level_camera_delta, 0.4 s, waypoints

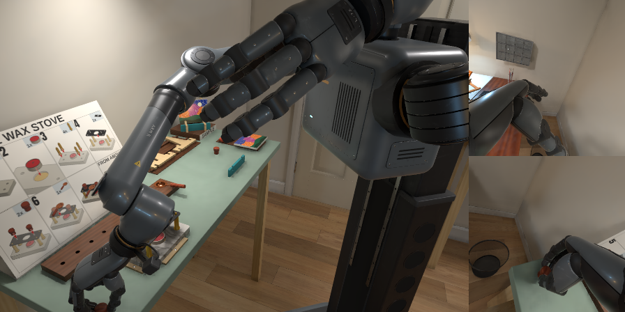R -233 536 415, 0 100 0, -96 0 -26, 16, tips 17 32 123, 25 64 124, 6 65 124, -13 40 61. L -5 78 314, -78 61 14, 22 5 97, 96, tips 17 13 122, 29 -106 123, 6 -107 125, -18 -107 121. Base. Camera 563, 1 45 89, 100 -3 0

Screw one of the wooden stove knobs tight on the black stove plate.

R500500500500500500485t501509497i500494498m500494498r500501496 L500500500t500500500i500500500m500500500r500500500 B500500500
